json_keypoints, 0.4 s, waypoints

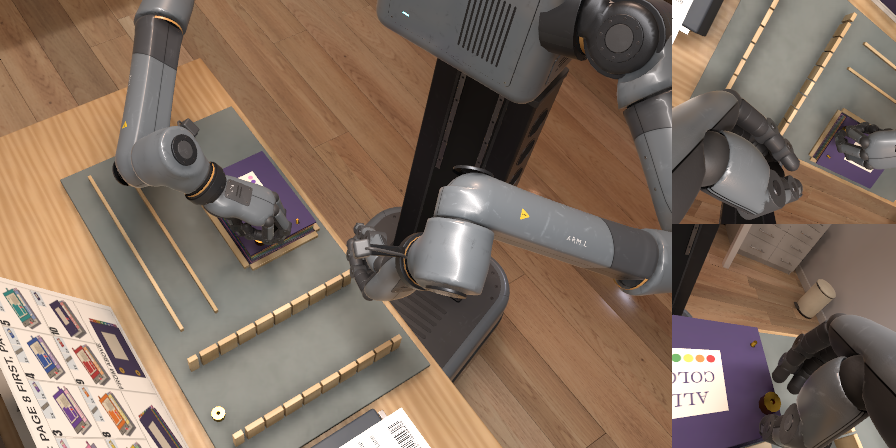R 424 -110 75, -3 6 -100, -56 83 6, 31, tips 17 23 124, 26 71 125, 6 71 125, -13 40 66. L 432 85 257, -50 -79 -36, -34 -20 92, 5, tips 17 -36 124, 24 -58 124, 6 -58 124, -14 -58 121. Camera 903 357 1091, -47 -31 -83, -63 77 6
{"right": {"points": [427.8, -116.6, 194.3, 438.2, -131.0, 72.9, 409.8, -88.6, 76.2], "thumb": [17.1, 23.4, 123.6], "index": [25.7, 71.1, 124.6], "middle": [5.6, 70.9, 124.7], "ring": [-13.1, 40.1, 66.4]}, "left": {"points": [491.5, 179.8, 300.2, 427.8, 82.2, 268.9, 436.3, 87.4, 245.6], "thumb": [16.7, -35.8, 123.6], "index": [24.5, -57.6, 124.3], "middle": [5.6, -57.9, 124.5], "ring": [-13.5, -57.9, 121.3]}}

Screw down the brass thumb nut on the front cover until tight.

{"right": {"points": [427.2, -112.5, 198.1, 442.8, -124.2, 77.0, 403.6, -91.5, 79.5], "thumb": [17.2, 23.4, 123.7], "index": [26.1, 71.5, 124.4], "middle": [5.6, 70.8, 124.6], "ring": [-13.3, 40.4, 65.7]}, "left": {"points": [491.3, 180.1, 300.1, 427.5, 82.5, 268.9, 436.1, 87.7, 245.5], "thumb": [17.3, -36.4, 123.2], "index": [24.3, -57.0, 124.5], "middle": [5.6, -58.0, 124.5], "ring": [-13.9, -57.8, 121.3]}}
